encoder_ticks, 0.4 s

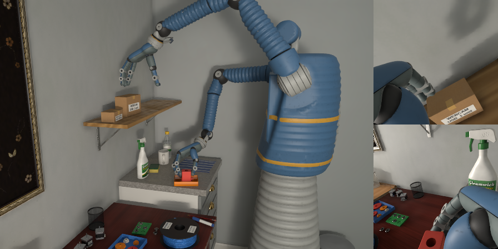R joints 91 15 22 92 -60 33 39, 613 -15 943, -18 62 -76, 96 29 0, 52, tips 27 36 198, 37 114 200, 7 114 200, -22 109 194. L joints 149 -5 9 80 -13 -32 19, 825 145 1512, 0 0 -100, -100 0 0, 154, tips 26 17 196, 37 -167 198, 7 -168 200, -22 -169 194. Torso joints 556. Camera 128 1709 1637, 26 -94 -21, -96 -27 0
3081,2219,2302,3093,1364,2419,2492,52,27,36,198,37,114,200,7,114,200,-22,109,194,3745,1993,2155,2961,1898,1681,2266,154,26,17,196,37,-167,198,7,-168,200,-22,-169,194,556

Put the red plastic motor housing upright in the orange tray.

3070,2218,2302,3083,1361,2422,2493,37,28,47,196,37,107,199,7,110,199,-22,109,194,3745,1993,2155,2961,1898,1680,2266,154,26,17,196,37,-167,198,7,-168,200,-22,-169,194,556
